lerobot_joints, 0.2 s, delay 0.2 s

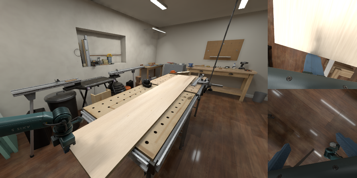R joints 130 101 -97 132 90 -115 -83, 281 -441 188, 20 -19 -96, -92 -36 -12, 110. L joints 104 75 -116 110 -101 82 9, 402 413 7, 2 19 -98, -46 -87 -18, 0. Torso joints 388. Base. Head 11 20. Camera 118 19 457, 92 18 -35, 19 -98 0
{"right_j1.pos": 130.2, "right_j2.pos": 101.3, "right_j3.pos": -96.5, "right_j4.pos": 131.6, "right_j5.pos": 90.2, "right_j6.pos": -115.2, "right_j7.pos": -83.1, "right_grip.pos": 100, "left_j1.pos": 103.7, "left_j2.pos": 74.7, "left_j3.pos": -115.7, "left_j4.pos": 110.3, "left_j5.pos": -100.7, "left_j6.pos": 82.4, "left_j7.pos": 9.0, "left_grip.pos": 0, "t1.pos": 388.1, "forward.pos": 0.0, "left.pos": 0.0, "turn_left.pos": 0.0, "pan.pos": 11.1, "tilt.pos": 20.3}

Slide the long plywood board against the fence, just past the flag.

{"right_j1.pos": 130.1, "right_j2.pos": 101.3, "right_j3.pos": -96.6, "right_j4.pos": 131.5, "right_j5.pos": 90.1, "right_j6.pos": -115.1, "right_j7.pos": -83.1, "right_grip.pos": 100, "left_j1.pos": 107.4, "left_j2.pos": 80.7, "left_j3.pos": -112.0, "left_j4.pos": 116.5, "left_j5.pos": -99.5, "left_j6.pos": 88.2, "left_j7.pos": 7.9, "left_grip.pos": 0, "t1.pos": 388.2, "forward.pos": 0.3, "left.pos": -0.2, "turn_left.pos": 0.0, "pan.pos": 11.1, "tilt.pos": 20.3}
